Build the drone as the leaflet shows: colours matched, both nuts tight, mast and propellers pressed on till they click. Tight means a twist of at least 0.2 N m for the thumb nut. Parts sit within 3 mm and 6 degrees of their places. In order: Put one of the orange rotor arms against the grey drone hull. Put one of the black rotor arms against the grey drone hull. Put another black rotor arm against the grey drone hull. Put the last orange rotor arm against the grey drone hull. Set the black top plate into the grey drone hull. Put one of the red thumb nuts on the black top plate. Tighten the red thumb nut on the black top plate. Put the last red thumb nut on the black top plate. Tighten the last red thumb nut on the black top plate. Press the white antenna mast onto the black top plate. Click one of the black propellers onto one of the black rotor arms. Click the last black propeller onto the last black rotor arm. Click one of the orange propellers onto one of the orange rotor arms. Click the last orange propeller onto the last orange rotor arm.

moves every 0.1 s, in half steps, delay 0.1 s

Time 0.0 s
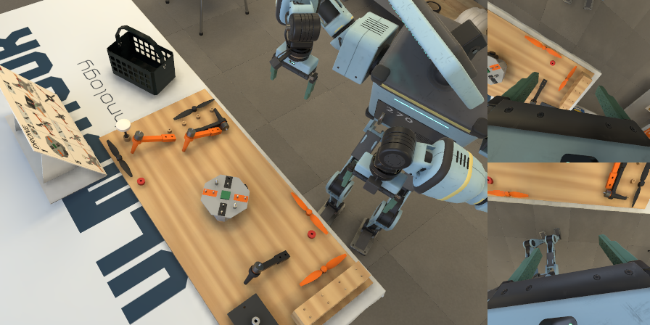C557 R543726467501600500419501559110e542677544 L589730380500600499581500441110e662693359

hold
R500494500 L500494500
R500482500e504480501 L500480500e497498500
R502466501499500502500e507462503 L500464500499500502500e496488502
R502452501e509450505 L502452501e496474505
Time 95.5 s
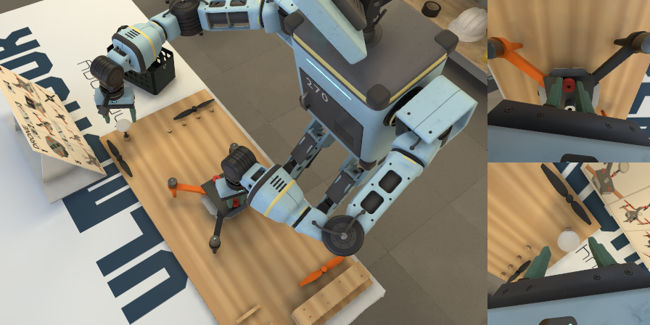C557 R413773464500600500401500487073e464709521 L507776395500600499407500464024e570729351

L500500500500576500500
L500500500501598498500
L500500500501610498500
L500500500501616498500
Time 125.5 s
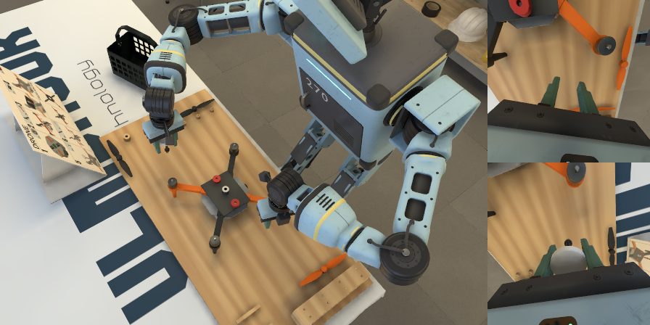C557 R455771436499600501420500441046e464712513 L537773377500600500593500537034e596706328

R598476430498466499500e502500430 L567510459498410499500e584504485
R599478431500466497500e506500423 L567512459498408499500e584502491
R599478431500466500500 L565512457500408500500
R596478431500466500500 L565512457500410500500
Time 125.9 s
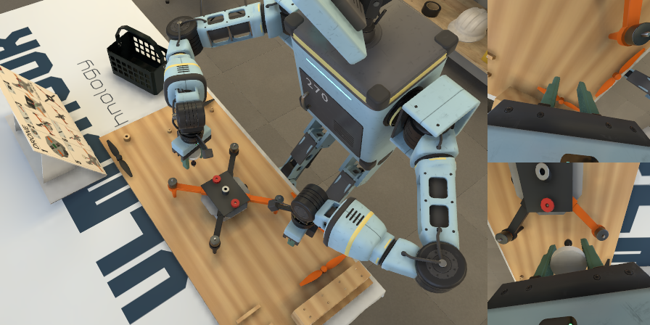C557 R477765421500600500438500422046e465712497 L552776367500600500547500588034e615707325

R591478435498468499500 L567512459500410497500
R570490451498476499500 L565510460500410497500
R546504468500484500500 L561512462500414500500
R524512483500492500500 L549520471500434500500
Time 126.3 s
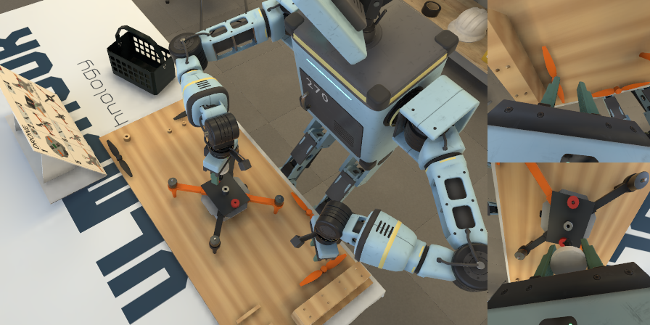C557 R497761407500600500457500410046e469712480 L566778358500600500479500598034e635706326

R511516493 L532528479498456499500
R501514498 L516528490498478499500
R498508499 L505522497
R500504500500498500500 L500514500500498500500
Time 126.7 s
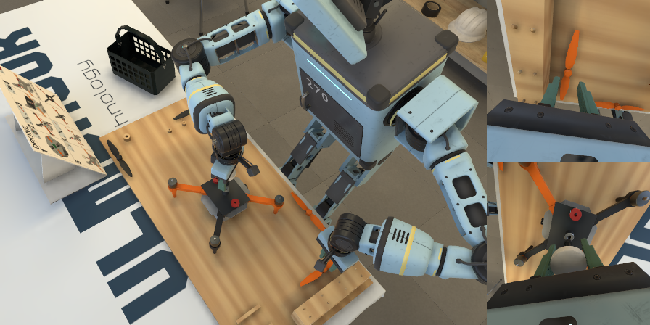C557 R500764405500600500461500408046e470714477 L574784353500600500446500584034e644705328

L500508500
L500504500
hold
hold
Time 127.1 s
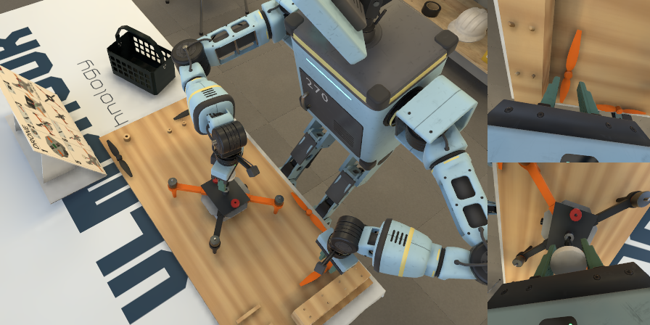C557 R500765405500600500461500408046e471714477 L574786353500600500445500583034e643706328

hold
R498502499
R498506499498500499500
R498508499
R497506500498500499500
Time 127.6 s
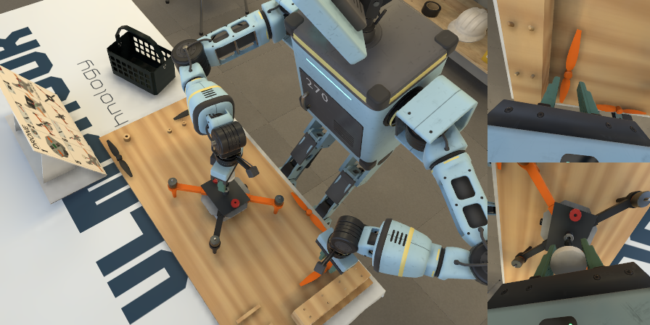C557 R500766405500600499461500408046e471714477 L574786353500600500445500583034e643706328

R498508499
R498510499498500499500
R500510500
R500510500
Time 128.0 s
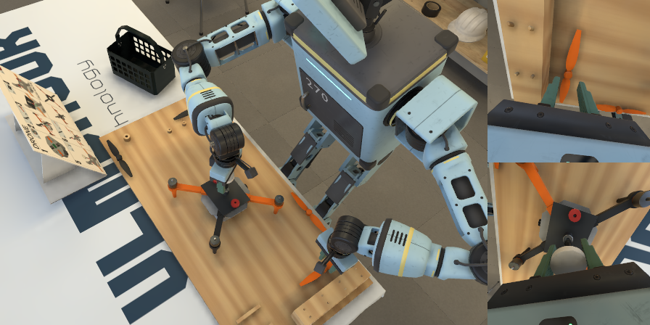C557 R500768405501600499461499408046e471715478 L574786353500600500445500583034e643706328

R500510500
R500510500
R500512500
R500512500
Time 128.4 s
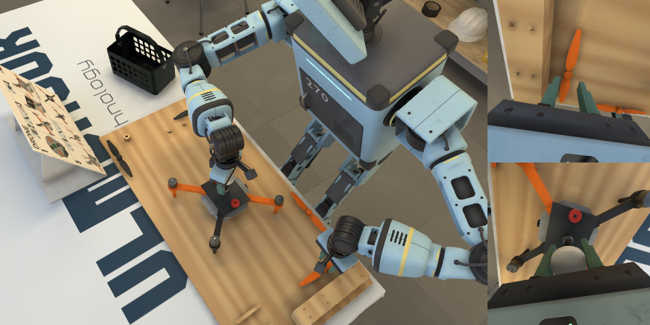C557 R500770405501600499461499408046e471716478 L574786353500600500445500583034e643706328

R500510500
R500510500
R500512500
R500516500
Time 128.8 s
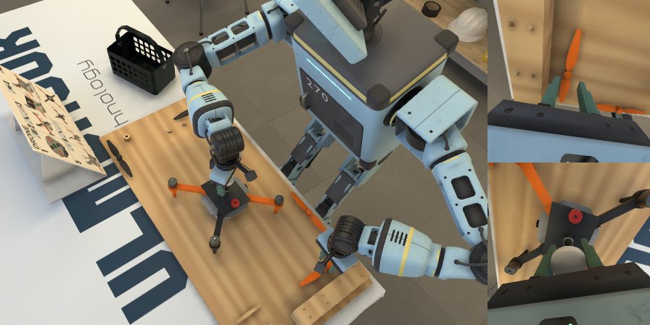C557 R500771405501600498461499408046e471717478 L574786353500600500445500583034e643706328

R500520500
R500524500
R497500500
hold
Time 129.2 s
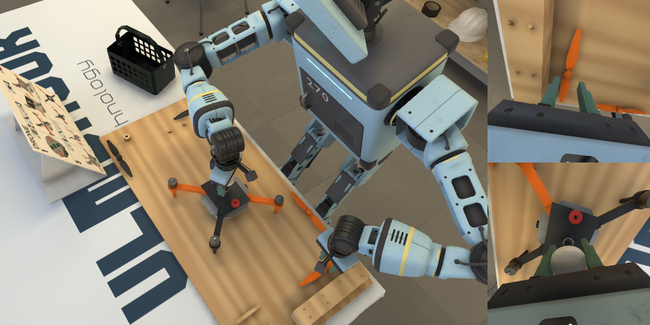C557 R500771405501600498462499408046e471717478 L575786353500600500445500583034e643706328

hold
hold
hold
hold
R497500500500502500526
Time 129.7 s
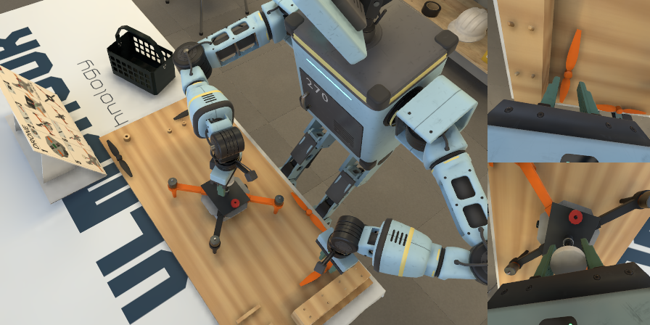C557 R500771405501600498462499408046e471718478 L574786353500600500445500583034e643706328

hold
R497500500501500498500
R500500500
hold
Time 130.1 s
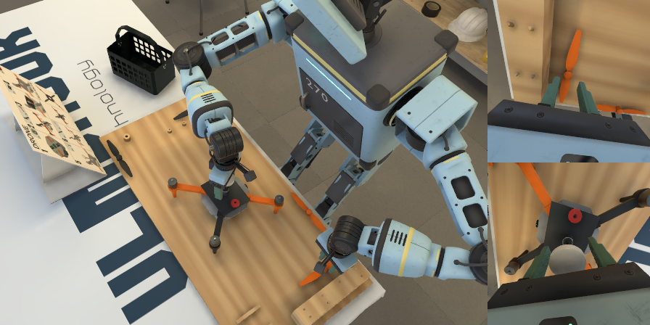C557 R500772405501600499461499408072e471718478 L574786353500600500445500583034e643706328

hold
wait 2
R500480500
R500458500
R499432502
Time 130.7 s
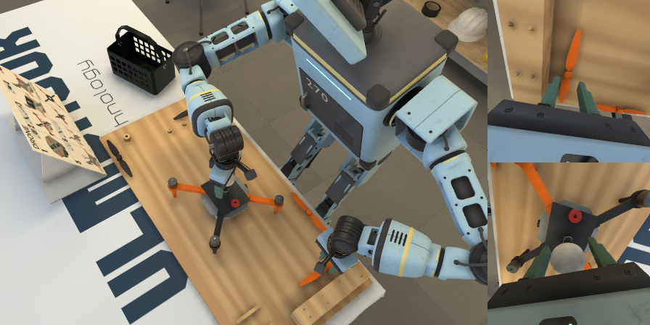C557 R500768405501600499461499408072e471717478 L574786353500600500445500583034e643706328

R493418505500504500470
R459436519500526500500
R424472534500552500500
R400506545501566498500
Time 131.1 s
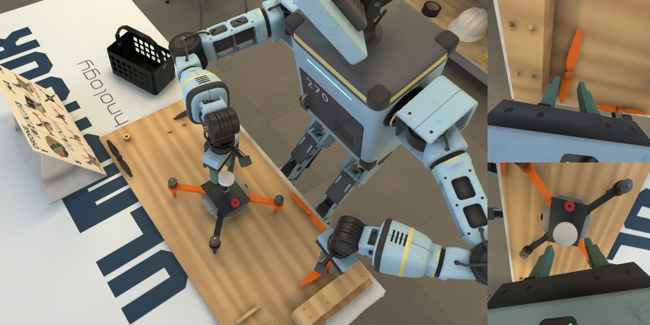C557 R494754407501600498448499414051e468710480 L574786353500600500445500583034e643706328

R390528547501572498500
R387538548503576500500e490506564
R388538546502576501500
R387536548500576500500
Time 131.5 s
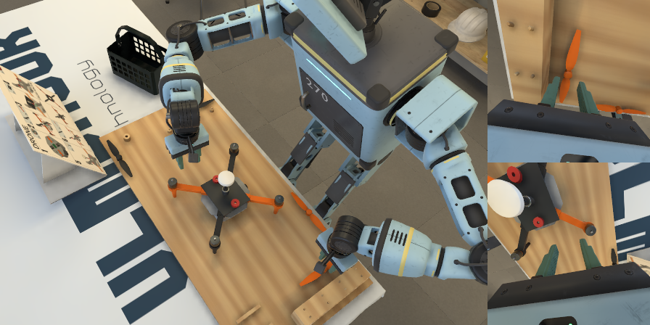C557 R469760418501600499411500455042e465711494 L574786353500600500445500583034e643706328

R387538548500574500500
R387536548500574500500
R387536548500576500500
R388538546500576500500
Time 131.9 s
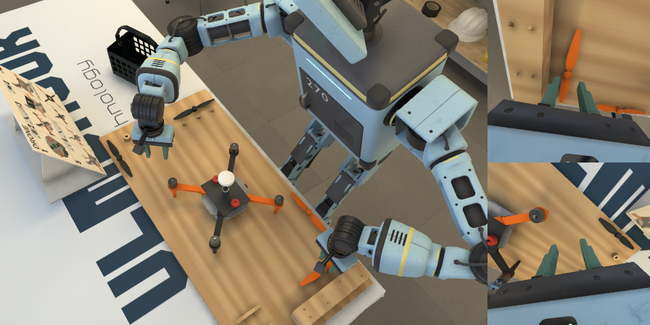C557 R444768428500600499401501512042e465714503 L574786353500600500445500583034e643706328

R388536546500574500500
R391536546500572500500e499498482
R398536541502568501500e501496467
R422536530502552501500e504502460
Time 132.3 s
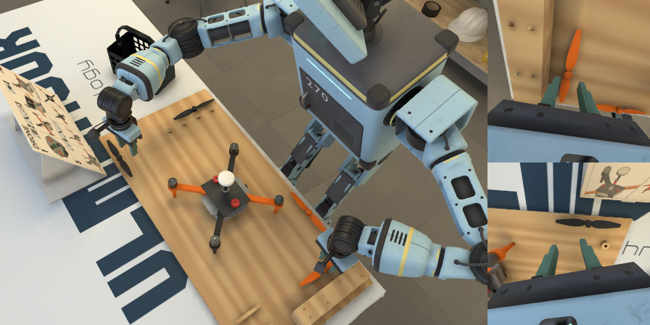C557 R419777439500600500423500563042e465715502 L574786353500600500445500583034e643706328

R449538518500534500500e506506461
R474532507499518502500e507506472
R490524500e505508484
R497516497e503504493
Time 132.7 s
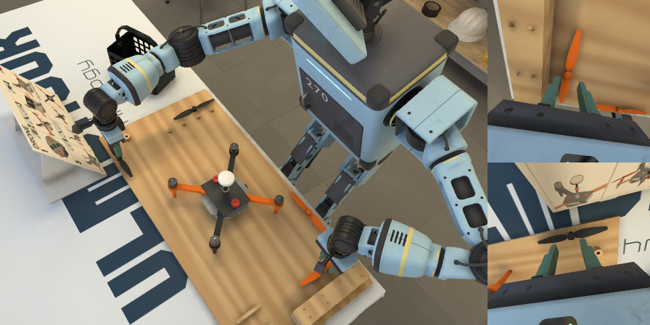C557 R410784443500600500440500580042e466716494 L574786353500600500445500583034e643706328

R500512500e501504496
Re501502498
R501502498500500500500
hold
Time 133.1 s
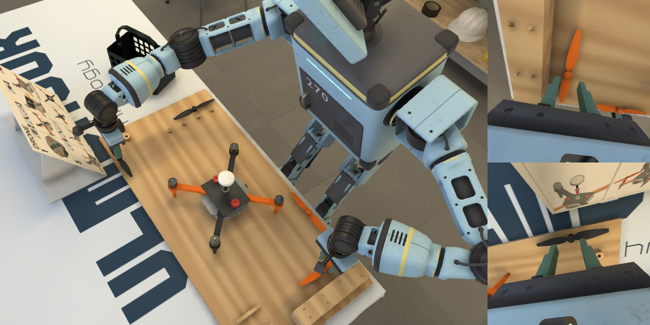C557 R409786442500600500439500579042e467716493 L574786353500600500445500583034e643706328

hold
R501520506502500501500
R501540508503500500500
R502550507
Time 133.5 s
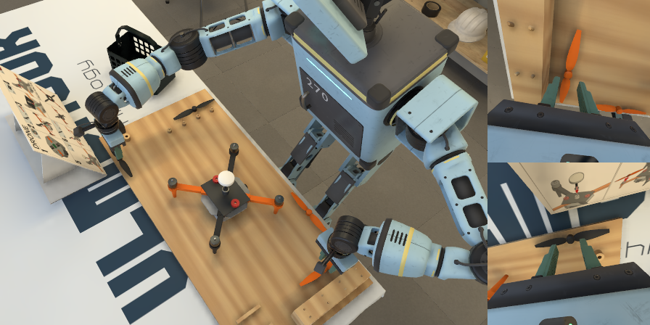C557 R410789443499600501439499580042e467717492 L574786353500600500445500583034e643706328

R500546503
R500528503
hold
R498500499
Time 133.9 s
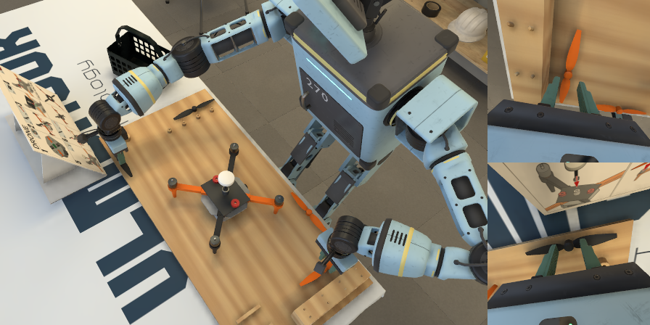C557 R410797444500600501439499579042e469721488 L574786353500600500445500583034e643706328

R500500500502500501460
R500500500502500501460
R500500500500500500462
hold
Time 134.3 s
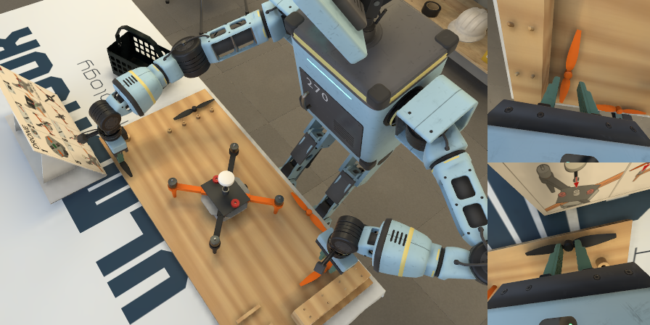C557 R410797444499600502439498579018e469721488 L574786353500600500445500583034e643706328

R500500500
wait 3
R500482500
R503464500500498500500
R520460501500486500500
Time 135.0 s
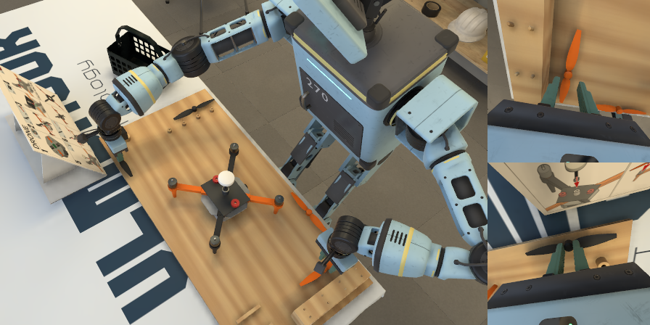C557 R410796444500600501439499579017e469720489 L574786353500600500445500583034e643706328

R543464501500472500500
R557468502500464500500e489494571
R573470502501452498500e492490571
R590474500501440498500
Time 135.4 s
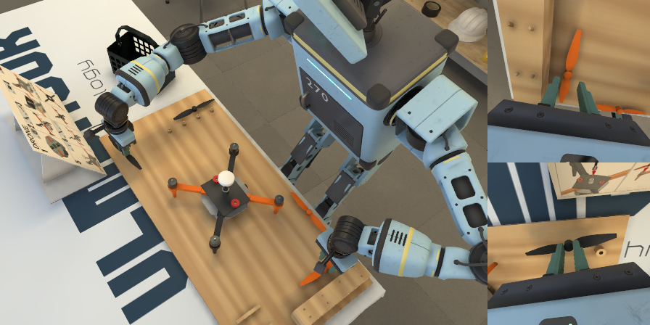C557 R418787444498600501426498567017e466719503 L574786353500600500445500583034e643706328

R602474500500432497500
R611472499500426497500
R617474499501422498500
R618472500500420500500
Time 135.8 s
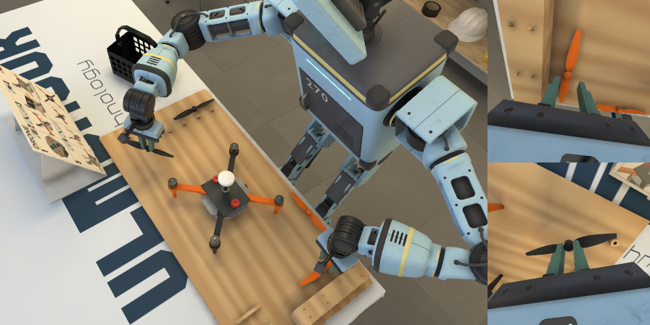C557 R439781444499600501403499523017e466718516 L574786353500600500445500583034e643706328

R618472500500422500500e501486524
R618474500501422498500
R617472499501420498500
R617474499501422498500
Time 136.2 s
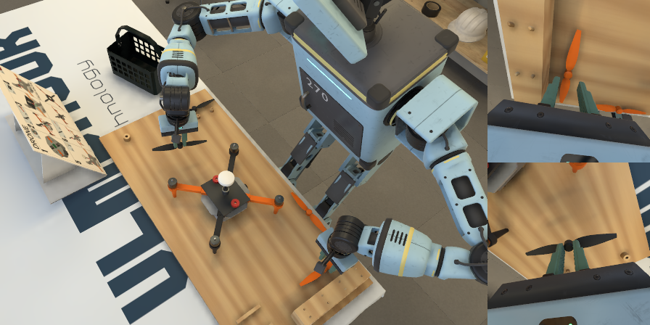C557 R465775444498600500407498464017e466715522 L574786353500600500445500583034e643706328

R617472499501422498500
R618472500501420498500
R614474499501424498500
R607476499501430498500e493498448
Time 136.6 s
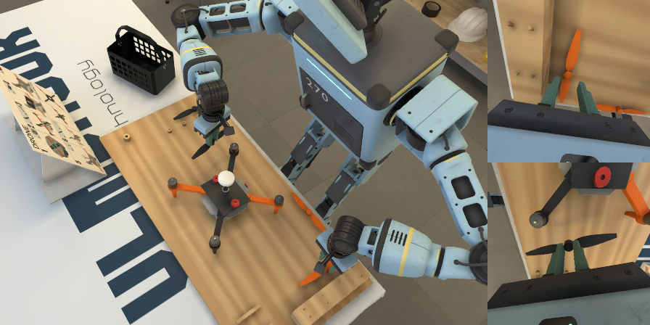C557 R491769445499600500443499418017e466716518 L574786353500600500445500583034e643706328

R584488498501444498500
R557502500501462498500
R531510499500480497500
R513514500498492499500
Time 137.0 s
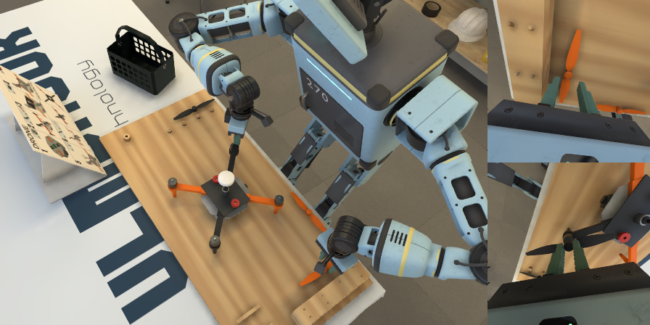C557 R510766445500600500482500402017e465716508 L574786353500600500445500583034e643706328

R503512500
R501508498
R500506500500500500500
R500504500
